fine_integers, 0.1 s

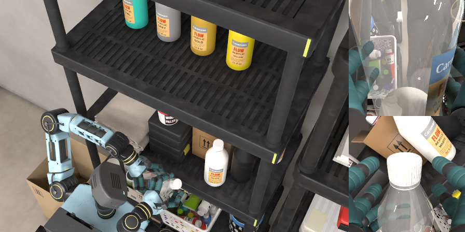R 208 -196 1173, 97 -17 -16, -24 -67 -71, 59, tips 19 -39 131, 19 36 131, -19 39 131, -19 -41 131. L 219 -113 1084, 0 -70 -71, -100 5 -4, 74, tips 19 44 131, 19 -45 132, -19 -44 133, -19 45 132. Camera -454 -626 2593, 52 33 -79, 51 -86 -2
20800,-19648,117291,-18879,9964,-17234,5870,1894,-3860,13079,1857,3630,13111,-1857,3944,13077,-1857,-4098,13107,21912,-11254,108377,17125,-18263,7453,7351,1857,4436,13140,1857,-4535,13237,-1857,-4423,13254,-1857,4486,13210

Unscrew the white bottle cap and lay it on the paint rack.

20777,-19625,117297,-18876,9964,-17235,6632,1860,-4210,13103,1857,4160,13093,-1857,4126,13111,-1857,-4120,13124,21908,-11239,108407,17118,-18269,7457,5855,1857,1264,12673,1857,718,11747,-1857,680,11754,-1857,-722,11710
